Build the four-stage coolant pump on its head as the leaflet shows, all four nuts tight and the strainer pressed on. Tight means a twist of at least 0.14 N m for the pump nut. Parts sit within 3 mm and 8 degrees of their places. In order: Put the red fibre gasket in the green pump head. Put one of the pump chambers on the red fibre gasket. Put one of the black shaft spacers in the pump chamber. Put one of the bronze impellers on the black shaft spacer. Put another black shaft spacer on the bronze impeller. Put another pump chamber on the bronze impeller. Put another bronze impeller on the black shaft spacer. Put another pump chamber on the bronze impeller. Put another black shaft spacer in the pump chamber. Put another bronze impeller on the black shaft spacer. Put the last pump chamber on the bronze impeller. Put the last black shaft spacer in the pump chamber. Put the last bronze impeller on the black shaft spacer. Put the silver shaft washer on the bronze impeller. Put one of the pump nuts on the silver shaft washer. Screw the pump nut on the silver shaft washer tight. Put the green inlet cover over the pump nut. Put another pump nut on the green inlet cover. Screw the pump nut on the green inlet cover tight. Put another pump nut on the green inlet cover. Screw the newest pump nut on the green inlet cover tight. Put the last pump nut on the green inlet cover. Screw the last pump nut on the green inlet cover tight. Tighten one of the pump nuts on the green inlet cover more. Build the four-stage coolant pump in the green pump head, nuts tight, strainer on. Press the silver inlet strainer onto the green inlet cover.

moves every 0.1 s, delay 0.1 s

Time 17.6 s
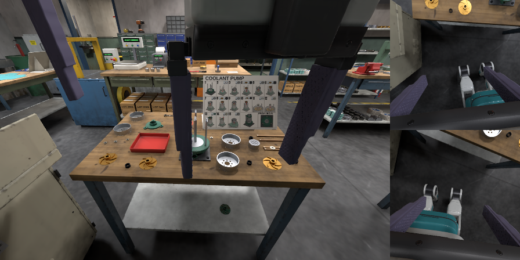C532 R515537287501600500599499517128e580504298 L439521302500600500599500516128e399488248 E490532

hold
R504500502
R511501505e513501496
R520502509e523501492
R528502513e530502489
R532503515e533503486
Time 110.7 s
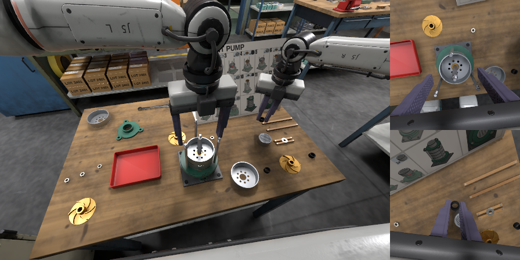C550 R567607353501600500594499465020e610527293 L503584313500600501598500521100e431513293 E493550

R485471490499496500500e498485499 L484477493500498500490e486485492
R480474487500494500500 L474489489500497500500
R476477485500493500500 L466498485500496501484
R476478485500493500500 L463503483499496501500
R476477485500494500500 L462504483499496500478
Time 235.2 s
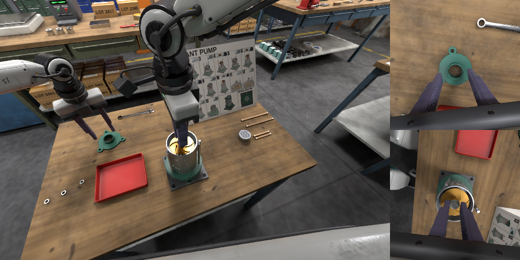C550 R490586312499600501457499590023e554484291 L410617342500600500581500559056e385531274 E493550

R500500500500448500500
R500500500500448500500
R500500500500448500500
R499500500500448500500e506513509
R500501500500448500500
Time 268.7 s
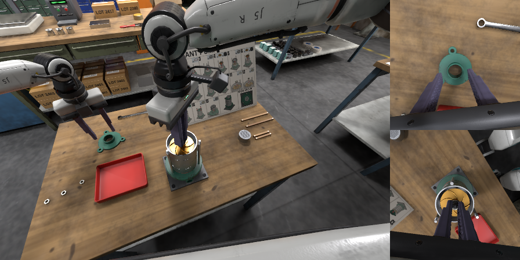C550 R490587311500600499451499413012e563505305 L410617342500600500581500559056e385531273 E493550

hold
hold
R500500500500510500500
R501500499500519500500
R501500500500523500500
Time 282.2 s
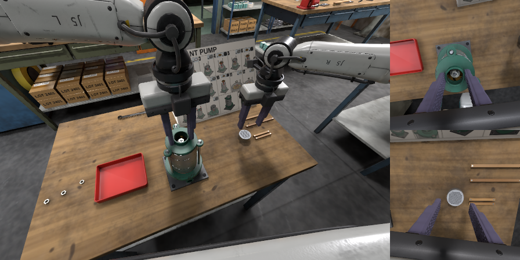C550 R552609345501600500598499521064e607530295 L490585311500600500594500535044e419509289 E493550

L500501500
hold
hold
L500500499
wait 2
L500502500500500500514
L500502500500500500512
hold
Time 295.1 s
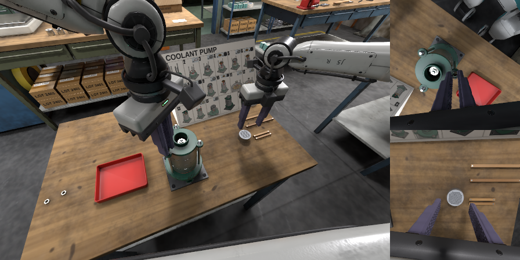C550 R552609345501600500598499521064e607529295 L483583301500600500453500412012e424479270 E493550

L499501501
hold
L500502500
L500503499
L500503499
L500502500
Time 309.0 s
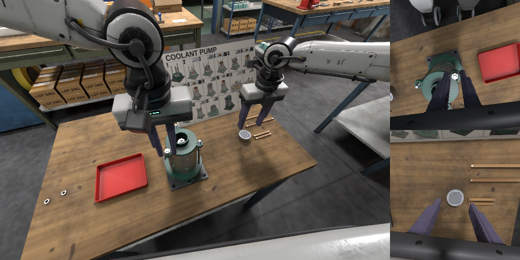C550 R552609345501600500598499521064e607529295 L482586301500600500405500469022e417490277 E493550

L500500500500448500500
L500500499500451500500
L500500500500470500500
hold
L500500500500499500500
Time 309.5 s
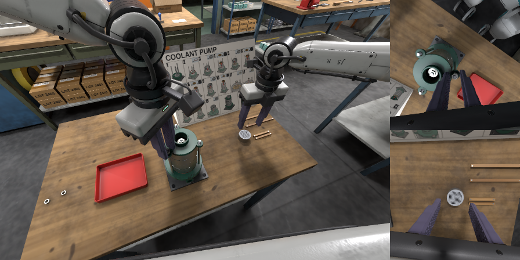C550 R552609345501600500598499521064e607529295 L482586302500600500453500412022e423482272 E493550

hold
hold
L500500500500500500487
hold
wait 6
L499500500500504500500
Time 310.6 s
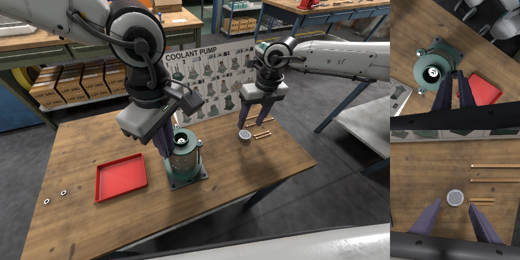C550 R552609345501600500598499521064e607529295 L482586302500600500453500412013e423482272 E493550

L499500500500523500500
L499500500500542500497
L499500500500551500506
L499500500500552501500
L500500500500552501500e492514509
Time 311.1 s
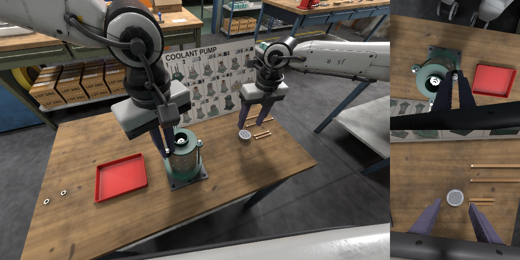C550 R552609345500600500598499521064e607529295 L482586301500600500410500457012e417489276 E493550

L500500500499552500500
L500500500499552500500
L500500500500553500500
L500500500500553500500e493513505
L500500500500552500500
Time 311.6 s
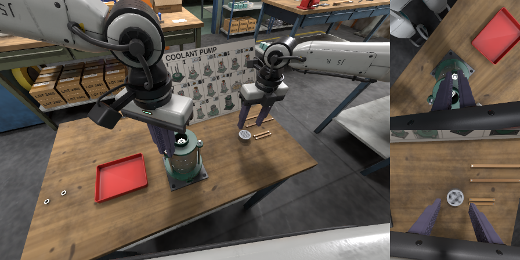C550 R552609345501600500598499521064e607529295 L482586301499600500416499554012e413497281 E493550

L500500500500552500500
L500500500499552500500
L500500499499552500500e496512505
L500500499500553500500
L500500499500553500500
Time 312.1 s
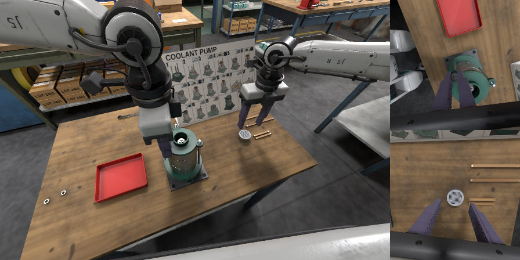C550 R552608345500600500598499521064e607528295 L482586301499600500489500599012e411503283 E493550

L500500499499552500500e497511504
L500500499499552500500
L500500499499553500500
L500500499500553500500e498510503
L500500500500552500500
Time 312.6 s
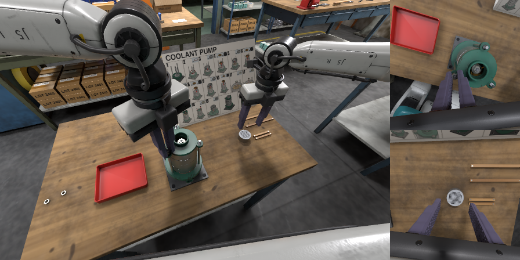C550 R552609345501600500598499521064e607529295 L482586302500600501584500554012e409511286 E493550

L500500500499552500500
L499500500499552500500
L499500500500553500500e500507502
L499500500500553500500
L499500500500552500500
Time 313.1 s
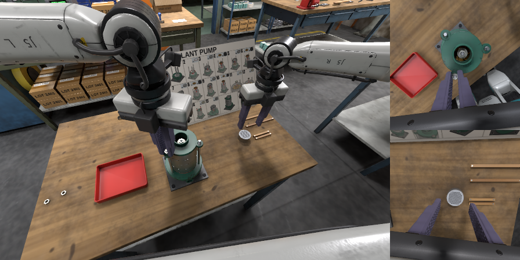C550 R552609345500600500598499521064e607529295 L482586302500600500594500467012e408516287 E493550

L499500500500548501514
L499500500501530501510
L499500500500511500500
hold
L501500500
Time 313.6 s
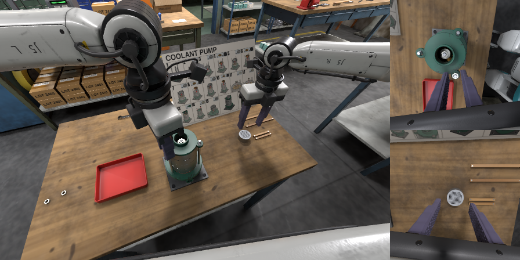C550 R552609345501600500598499521064e607529295 L482586302500600500553500415026e408519288 E493550

hold
L500500500501496500500
L500500500501477500500e500492498
L500500500500458500500
L500500500500449500500
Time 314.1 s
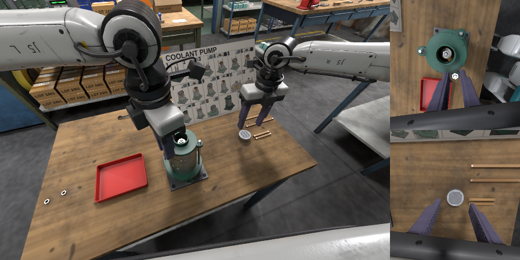C550 R552609345501600500598499521064e607529295 L482586302500600501565500424022e408518288 E493550

L501500500500447500500
L500500500500448500500e501489497
L500500500500448500500
L500500500500447500500
L500500500500447499500e501489496
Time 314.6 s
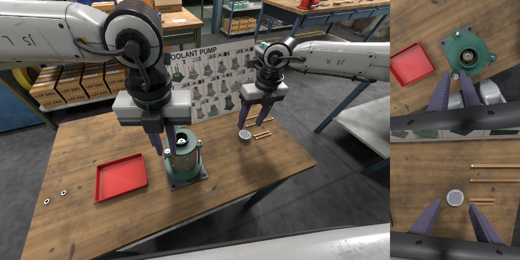C550 R552609345501600500598499521064e607529295 L482586302499600501597501523022e409512286 E493550

L500500500500448499500
L500500499500448500500
L500500500500448500500
L500499500500447500500e502487495
L500499500500447500500
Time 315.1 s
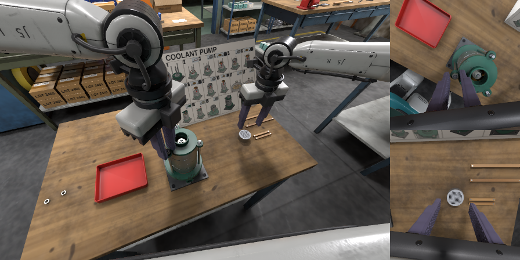C550 R552609345501600500598499521064e607529295 L482586301499600500542500591022e410508285 E493550

L500500500501448500500
L500500500500448500500e503487495
L500500500500448500500
L500500500500447500500
L500500500501447500500e505485493
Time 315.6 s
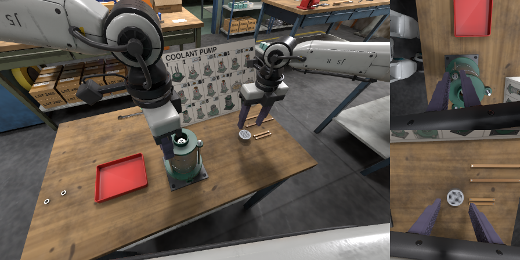C550 R552609345501600500598499521064e607529295 L482586301499600500446500584022e412500282 E493550

L500500500501448500500
L500500500500448500500
L500500500500448500500e508484492
L500500500500448500500
L500499500500448500500
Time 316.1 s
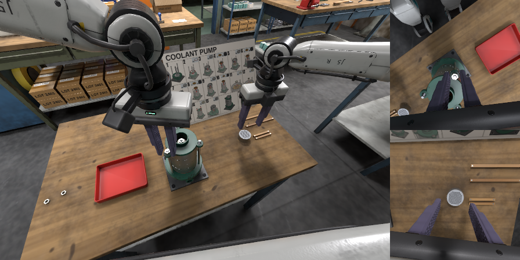C550 R552609345501600500598499521064e607529295 L482586301500600500401500489022e416490277 E493550

L500499500500447500500
L500500500500447500500
L500500500500452500500e514483489
L499500500500470500500
hold
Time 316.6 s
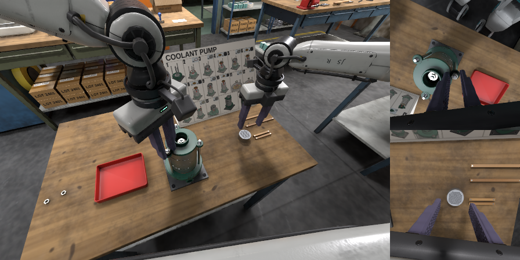C550 R552609345501600500598499521064e607529295 L482586302500600499445500416022e421483273 E493550

hold
L500500500
L500500500500500500487
L500500500
hold
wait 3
